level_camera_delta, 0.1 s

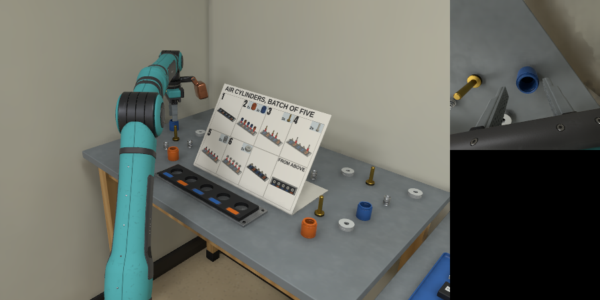R -205 598 1565, 0 100 0, -31 0 95, 56. Base. Camera 664, 1 43 90, 100 -1 0

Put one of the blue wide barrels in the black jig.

R500518505500500500500
